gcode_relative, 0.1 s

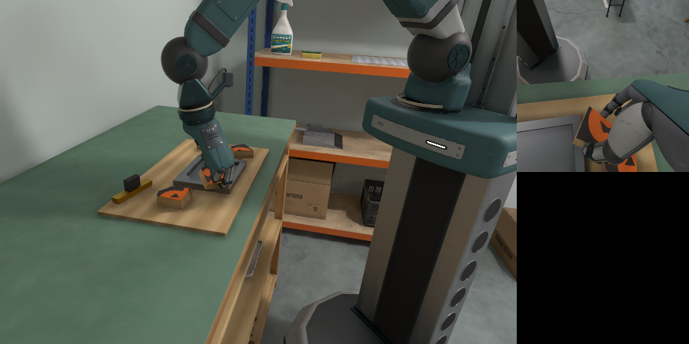R 485 -144 69, -15 -56 -81, -13 83 -55, 28, tips 15 17 124, 16 75 125, 6 45 63. Base. Camera 741 448 378, -47 -77 -42, -86 50 5

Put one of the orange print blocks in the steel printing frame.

G91 G1 X-1.8 Y-4.6 Z0.5 A-1.5 B-3.2 C-9.6 S12.7
